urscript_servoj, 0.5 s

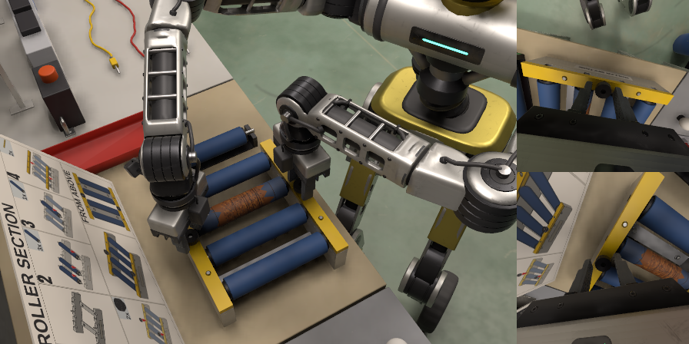R joints 110 37 -124 81 -70 72 113, 521 -242 91, 0 0 -100, -98 -22 0, 39. L joints 87 -10 -89 87 87 -92 -112, 329 -136 90, 0 0 -100, 48 88 0, 39. Torso joints 403. Camera 803 134 842, -48 -37 -79, -55 83 -5
servoj([1.9208, 0.6499, -2.1638, 1.4164, -1.2263, 1.2577, 1.9795]) # right
rq_move(164) # right
servoj([1.5157, -0.1686, -1.5482, 1.5115, 1.5148, -1.6001, -1.9621]) # left
rq_move(166) # left
set_torso([0.403])

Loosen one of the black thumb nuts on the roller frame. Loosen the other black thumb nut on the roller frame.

servoj([1.9232, 0.6412, -2.1762, 1.4092, -1.2153, 1.2519, 2.2919]) # right
rq_move(208) # right
servoj([1.5082, -0.1690, -1.5442, 1.5113, 1.5065, -1.6054, -2.2833]) # left
rq_move(210) # left
